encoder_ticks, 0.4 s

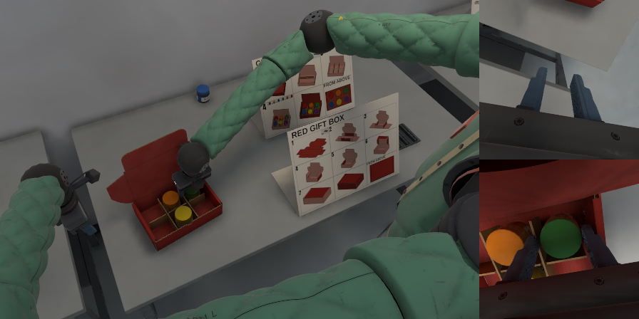R joints 69 13 -108 87 -124 70 -75, 717 113 64, 20 -6 -98, -31 -95 0, 58. L joints 89 57 -116 93 96 -61 -76, 774 423 217, -4 -13 -99, -95 31 0, 32. Torso joints 927. Base. Camera 227 562 1076, 34 -50 -80, -80 -60 4
2834,2191,821,3040,636,2846,1196,58,3065,2702,728,3109,3141,1355,1187,32,927,0,0,2048

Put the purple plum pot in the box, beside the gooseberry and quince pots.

2841,2194,824,3049,641,2853,1197,58,3065,2702,728,3109,3141,1355,1187,32,927,0,0,2048
